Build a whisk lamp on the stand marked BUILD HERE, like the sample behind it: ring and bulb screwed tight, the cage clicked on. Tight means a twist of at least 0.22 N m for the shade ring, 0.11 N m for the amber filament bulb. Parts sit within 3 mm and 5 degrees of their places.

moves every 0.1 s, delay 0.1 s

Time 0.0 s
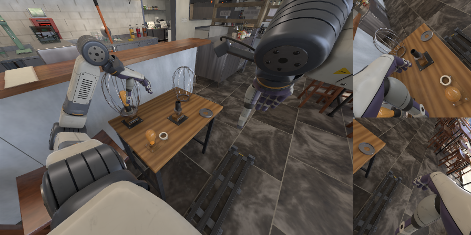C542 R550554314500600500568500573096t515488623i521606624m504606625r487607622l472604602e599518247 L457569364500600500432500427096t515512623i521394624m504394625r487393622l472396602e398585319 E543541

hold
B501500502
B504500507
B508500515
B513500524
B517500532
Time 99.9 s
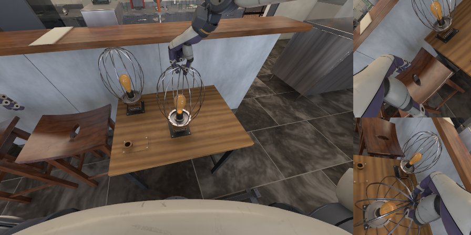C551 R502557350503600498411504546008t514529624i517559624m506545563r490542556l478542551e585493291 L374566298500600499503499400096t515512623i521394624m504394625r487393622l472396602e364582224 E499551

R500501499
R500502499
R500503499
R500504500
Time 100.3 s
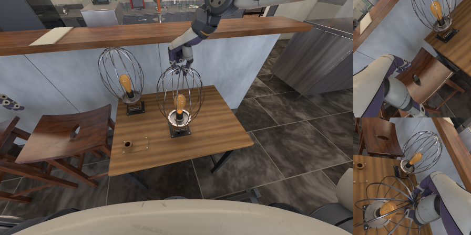C551 R502557350503600498411504546008t514529624i517559624m506545563r490542556l478542551e585493291 L374566298500600500503500400096t515512623i521394624m504394625r487393622l472396602e364582225 E499551

R500505500
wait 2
Rt503519495i503483494r500501500
Rt502507499i501496499m500500502r500500501l500499501
Rt501485502i498520503m500499507r500499506l501499503
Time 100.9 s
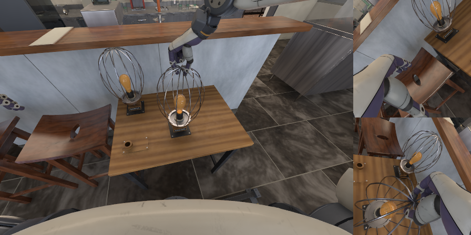C551 R502557350503600498412504547008t515528624i517559624m506545563r490542556l478542551e585493292 L374566298500600500503500400096t515512623i521394624m504394625r487393622l472396602e364582225 E499551

R499503498500499499500t500469501i498537501l501497506
Rt501465499i498539499m500499509r500499508l501498507
R500500499t503467497i500532496r500499505
R501489499t503479495i500510498
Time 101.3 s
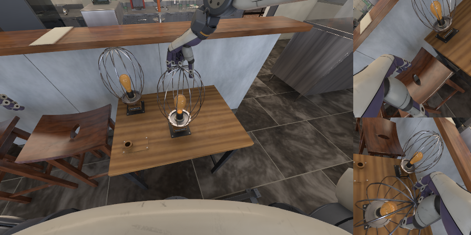C551 R502558350504600498411505546055t514499625i515596626m506543572r490541564l479539558e585493291 L374567298500600499503499400096t515512623i521394624m504394625r487393622l472396602e364582224 E499551

R503476498t502491497i500499500l500500501
R512466496t500503501r500500501
R524463492t499509503i500497501
R539472487
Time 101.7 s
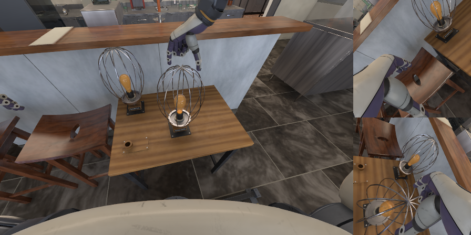C551 R505548349504600498411504546068t516488623i515599625m506543574r490540566l478539559e587492289 L374567298500600500503500400096t515512623i521394624m504394625r487393622l472396602e364582225 E499551

R550482483
R554491482t500502500
R551494484
R540496488
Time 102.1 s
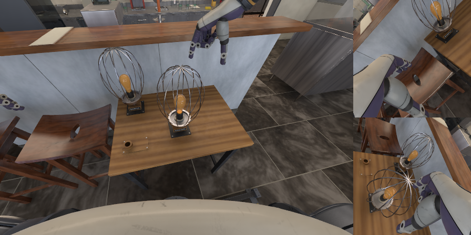C551 R527541341503600499411504546060t515495625i515598626m506543574r490540566l478539559e605494276 L374566298500600500502500400096t515512623i521394624m504394625r487393622l472396602e363582225 E499551

R528497492
R515499496
hold
hold
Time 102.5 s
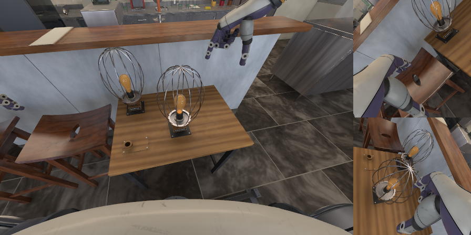C551 R535540339504600498411504546060t515495624i515598626m506543574r490540566l478539559e611497272 L374566298500600500503500400096t515512623i521394624m504394625r487393622l472396602e364582225 E499551

hold
hold
hold
hold
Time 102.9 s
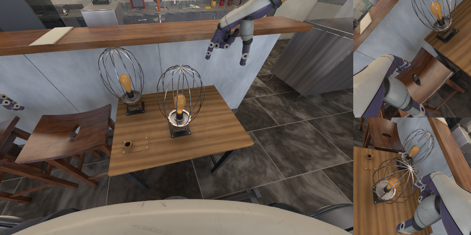C551 R535540339504600498411504546060t515495624i515598626m506543574r490540566l478539559e611497272 L374566298500600500503500400096t515512623i521394624m504394625r487393622l472396602e364582225 E499551

hold
hold
hold
hold
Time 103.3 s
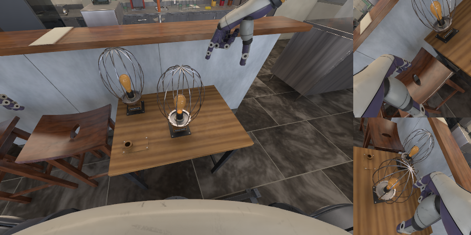C551 R535540339504600498411504546060t515495624i515598626m506543574r490540566l478539559e611497272 L374566298500600500503500400096t515512623i521394624m504394625r487393622l472396602e364582225 E499551

hold
hold
hold
hold
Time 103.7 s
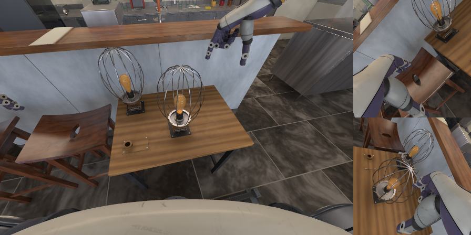C551 R535540339504600498411504546060t515495624i515598626m506543574r490540566l478539559e611497272 L374566298500600500503500400096t515512623i521394624m504394625r487393622l472396602e364582225 E499551

done
